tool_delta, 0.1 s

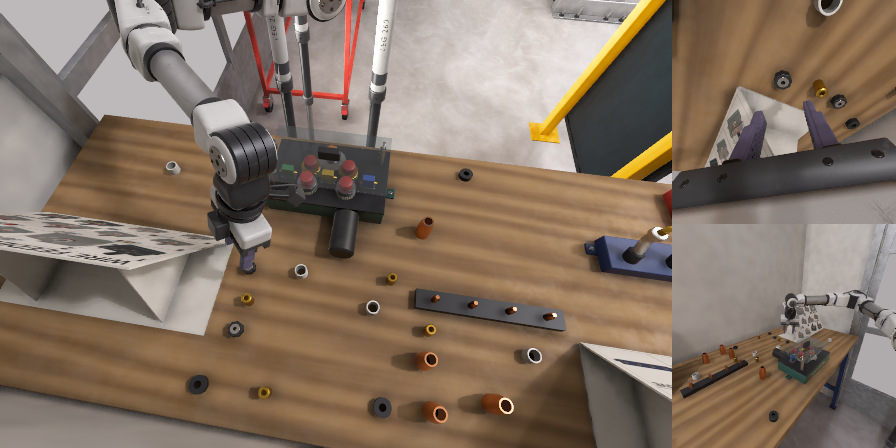R -172 519 206, -26 94 -19, 57 -1 -82, 46. Base. Camera 609, 0 90 44, 100 0 0

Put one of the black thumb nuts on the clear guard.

R501501511499498498500 B500500500
